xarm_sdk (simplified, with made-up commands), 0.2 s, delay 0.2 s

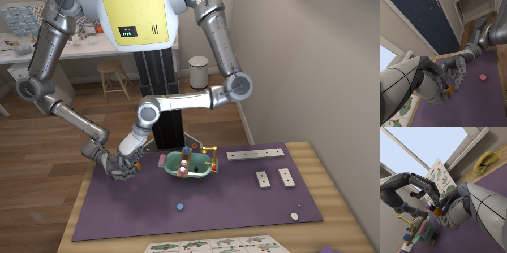R 497 -73 106, 0 100 -9, 100 0 0, 17, tips 16 33 134, 27 65 135, 7 66 135, -11 46 60. L 491 -62 146, -2 0 -100, -61 80 1, 31, tips 15 -27 134, 26 -74 135, 7 -74 135, -11 -43 72. Base. Camera 947 163 780, -69 0 -72, 6 100 -5
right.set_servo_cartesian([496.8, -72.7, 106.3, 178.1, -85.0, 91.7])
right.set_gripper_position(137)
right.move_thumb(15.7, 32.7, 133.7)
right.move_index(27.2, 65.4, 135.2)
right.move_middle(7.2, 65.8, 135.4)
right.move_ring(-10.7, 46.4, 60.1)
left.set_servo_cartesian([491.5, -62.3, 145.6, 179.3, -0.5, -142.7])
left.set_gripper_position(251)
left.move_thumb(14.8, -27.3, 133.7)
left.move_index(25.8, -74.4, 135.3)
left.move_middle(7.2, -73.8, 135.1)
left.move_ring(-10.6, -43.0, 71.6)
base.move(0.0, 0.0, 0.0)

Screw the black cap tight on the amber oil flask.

right.set_servo_cartesian([496.9, -73.5, 106.3, 178.2, -85.0, 91.7])
right.set_gripper_position(16)
right.move_thumb(14.6, 62.4, 122.0)
right.move_index(24.2, 52.4, 130.2)
right.move_middle(6.0, 51.6, 129.1)
right.move_ring(-10.7, 46.0, 60.2)
left.set_servo_cartesian([494.1, -62.8, 145.3, 179.7, 0.1, -116.0])
left.set_gripper_position(253)
left.move_thumb(14.5, -27.4, 133.7)
base.move(0.1, 0.0, 0.0)
